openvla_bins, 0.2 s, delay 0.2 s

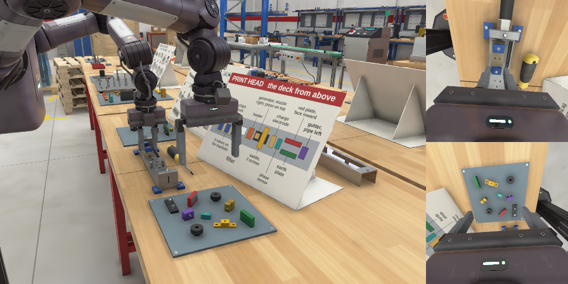R -7 27 728, 0 94 34, -93 13 -35, 110. L -205 12 1083, 0 94 34, 93 -13 35, 28. Base. Camera 1329, 0 -94 -34

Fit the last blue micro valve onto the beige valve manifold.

128 128 128 128 128 128 255 128 106 154 128 126 127 77 128 128 128
